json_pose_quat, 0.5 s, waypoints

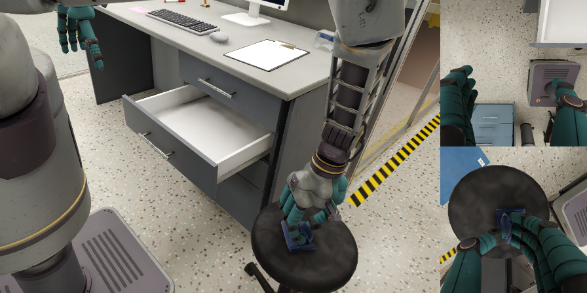R 599 -486 611, -6 5 -100, -81 58 8, 0, tips 0 -25 230, 37 0 233, 0 3 234, -37 0 233. L 419 478 881, 0 0 -100, 0 -100 0, 202, tips 0 120 232, 37 -117 234, 0 -117 234, -37 -117 234. Camera 11 -722 1324, 56 57 -60, 74 -67 6
{"right": {"position": [0.599, -0.486, 0.611], "rotation": [0.016, 0.457, -0.889, -0.037], "gripper": 0.000, "thumb": [0.000, -0.025, 0.230], "index": [0.037, 0.000, 0.233], "middle": [0.000, 0.003, 0.234], "ring": [-0.037, 0.000, 0.233]}, "left": {"position": [0.419, 0.478, 0.881], "rotation": [0.001, -1.000, 0.000, 0.001], "gripper": 0.202, "thumb": [0.000, 0.120, 0.232], "index": [0.037, -0.117, 0.234], "middle": [0.000, -0.117, 0.234], "ring": [-0.037, -0.117, 0.234]}}

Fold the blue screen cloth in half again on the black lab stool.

{"right": {"position": [0.597, -0.484, 0.605], "rotation": [0.016, 0.457, -0.889, -0.035], "thumb": [0.000, -0.023, 0.229], "middle": [0.000, 0.001, 0.233]}}
